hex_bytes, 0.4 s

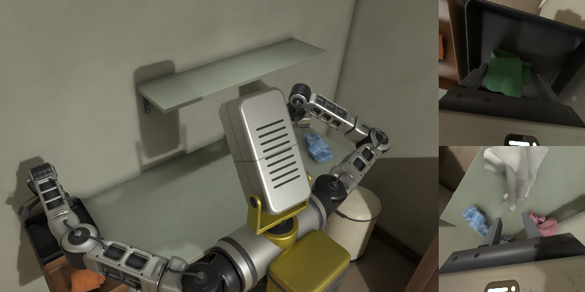R 251 760 1060, -3 97 24, -99 0 -13, 44. L -485 881 742, 6 100 -7, -61 9 79, 96. Base. Camera 917, 0 60 80, 100 0 0

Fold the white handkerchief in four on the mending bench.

8008008008008008009AB8038067AF7BA7FE7FF175800800800
